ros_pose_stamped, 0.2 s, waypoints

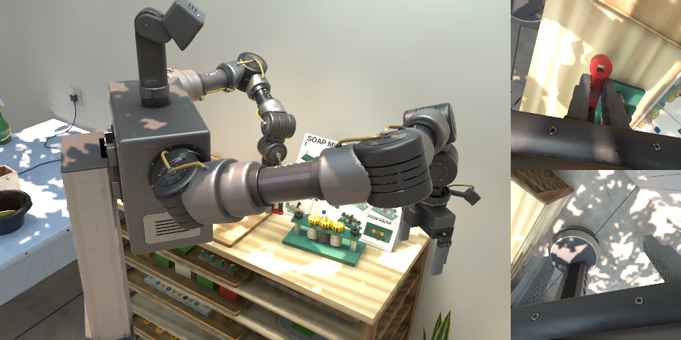R 533 -353 374, 0 0 -100, 0 -100 0, 110. L 410 239 142, -1 0 -100, 64 77 0, 15. Base. Camera -67 -1075 1029, 27 84 -47, 95 -30 2
right_pose: {position: {x: 0.5326, y: -0.3531, z: 0.3735}, orientation: {x: -1.000, y: 0.000, z: 0.000, w: 0.000}}
right_gripper: {position: 0.1100}
left_pose: {position: {x: 0.4100, y: 0.2390, z: 0.1418}, orientation: {x: -0.338, y: -0.941, z: 0.000, w: 0.004}}
left_gripper: {position: 0.0150}
base: {forward: 0.0000, left: 0.0000, turn_left: 0.000}

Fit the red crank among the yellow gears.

right_pose: {position: {x: 0.5325, y: -0.3534, z: 0.3729}, orientation: {x: -1.000, y: 0.000, z: 0.000, w: 0.000}}
left_pose: {position: {x: 0.4539, y: 0.2157, z: 0.1559}, orientation: {x: -0.489, y: -0.872, z: -0.001, w: 0.001}}
left_gripper: {position: 0.0079}
